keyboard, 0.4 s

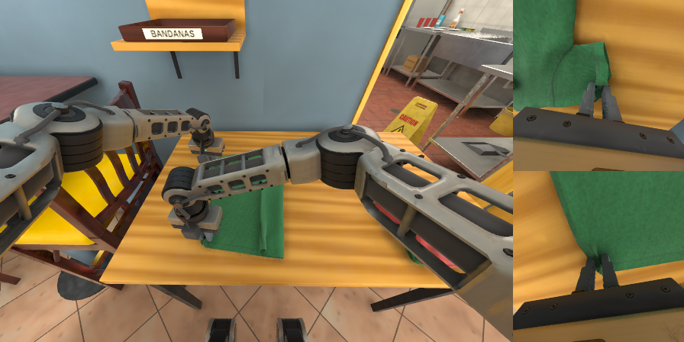R -140 457 207, -1 100 0, 99 1 -13, 13. L -171 456 506, 2 98 21, -99 -1 14, 13. Base. Head 0 45. Camera 472, 0 71 71, 100 0 0

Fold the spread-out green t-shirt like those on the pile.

R> d3 s1 x7 L> d3 f1 x7
